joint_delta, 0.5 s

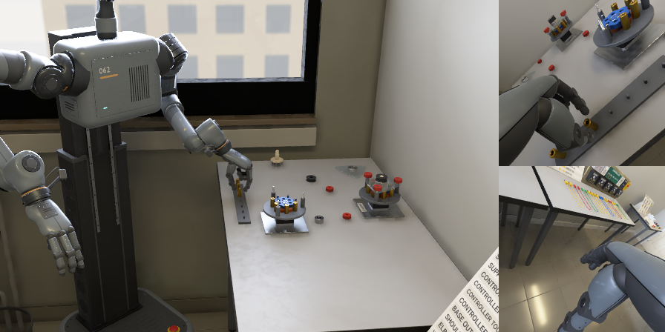R joints -10 117 -38 124 6 -14 103, 443 -405 158, 0 0 -100, 100 0 0, 96, tips 17 -13 122, 29 106 123, 6 107 125, -18 107 121. L joints -45 28 -20 133 -27 -67 75, 295 321 46, 0 0 -100, -73 -69 0, 12, tips 17 -27 124, 25 -66 125, 6 -44 75, -13 -41 67. Torso joints 739. Base. Camera 1541 -894 883, -64 65 -40, 71 71 1

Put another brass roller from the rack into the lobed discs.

Rt500500500i500500500 L501498499490497509504492t500495500i500506500m500500499r500500500 B500500500
